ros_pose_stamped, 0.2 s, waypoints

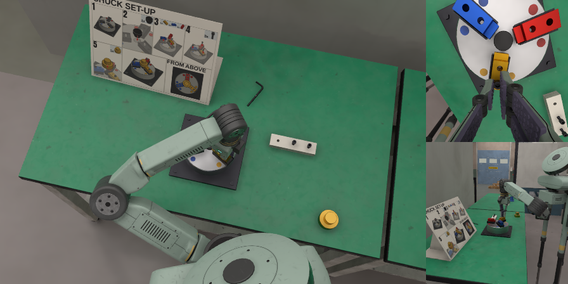R 544 -51 972, 0 0 -100, 73 -69 0, 9. Base. Camera 124 72 2256, 34 -7 -94, -16 -99 1
pose: {position: {x: 0.5435, y: -0.0511, z: 0.9720}, orientation: {x: 0.919, y: 0.395, z: 0.001, w: 0.000}}
gripper: {position: 0.0085}
base: {forward: 0.0000, left: 0.0000, turn_left: 0.000}

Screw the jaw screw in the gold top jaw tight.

pose: {position: {x: 0.5445, y: -0.0504, z: 0.9720}, orientation: {x: 0.990, y: 0.143, z: 0.001, w: 0.001}}
gripper: {position: 0.0000}
base: {forward: -0.0002, left: 0.0000, turn_left: 0.000}
